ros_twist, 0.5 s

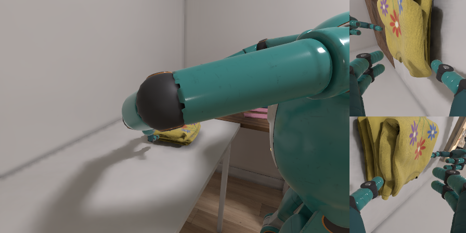R 521 -176 898, 13 81 -57, -27 59 76, 75, tips 0 -47 145, 12 45 146, -12 45 147. L 534 47 883, 17 -85 -50, 10 52 -85, 73, tips 0 46 146, 12 -44 147, -12 -44 147. Base. Camera 118 694 1229, 44 -82 -37, -88 -48 -1

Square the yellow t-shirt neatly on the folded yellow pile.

right_twist: {linear: {x: -0.006, y: 0.003, z: -0.006}, angular: {x: 0.06, y: -0.01, z: 0.01}}
right_gripper: {position: 0.074}
right_thumb: {thumb_x: 0.000, thumb_y: 0.000, thumb_z: 0.000}
right_index: {index_x: 0.000, index_y: 0.000, index_z: 0.000}
right_middle: {middle_x: 0.000, middle_y: 0.000, middle_z: 0.000}
left_twist: {linear: {x: -0.003, y: 0.005, z: 0.000}, angular: {x: 0.00, y: 0.00, z: 0.00}}
left_gripper: {position: 0.073}
left_thumb: {thumb_x: 0.000, thumb_y: 0.000, thumb_z: 0.000}
left_index: {index_x: 0.000, index_y: 0.000, index_z: 0.000}
left_middle: {middle_x: 0.000, middle_y: 0.000, middle_z: 0.000}
cmd_vel: {linear: {x: 0.000, y: 0.000}, angular: {z: 0.000}}
